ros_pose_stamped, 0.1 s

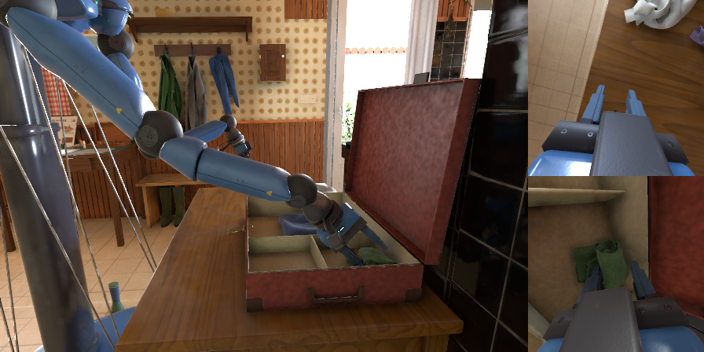R 786 -303 53, 73 0 -68, 68 0 73, 52. L 527 392 103, 42 5 -91, 12 -99 0, 41. Base. Camera 518 -887 388, 5 97 -24, 100 -6 -2
right_pose: {position: {x: 0.7856, y: -0.3027, z: 0.0525}, orientation: {x: 0.647, y: 0.649, z: 0.284, w: 0.281}}
right_gripper: {position: 0.0518}
left_pose: {position: {x: 0.5273, y: 0.3917, z: 0.1031}, orientation: {x: -0.975, y: -0.056, z: -0.216, w: 0.014}}
left_gripper: {position: 0.0405}
base: {forward: 0.0000, left: 0.0000, turn_left: 0.000}

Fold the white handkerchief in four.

right_pose: {position: {x: 0.7790, y: -0.3026, z: 0.0583}, orientation: {x: 0.647, y: 0.649, z: 0.284, w: 0.281}}
left_pose: {position: {x: 0.5273, y: 0.3918, z: 0.1031}, orientation: {x: -0.975, y: -0.056, z: -0.216, w: 0.014}}
base: {forward: 0.0000, left: 0.0001, turn_left: 0.000}
